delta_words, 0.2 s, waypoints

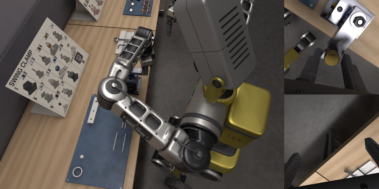R 150 664 765, 0 100 0, -65 0 -76, 110. L -6 743 571, 0 100 0, -23 0 97, 36. Base. Camera 898, -2 87 50, 100 2 0

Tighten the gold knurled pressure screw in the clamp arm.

R right 1 away 1 tipaway 0 L right 1 near 1 ccw 34 B500500500
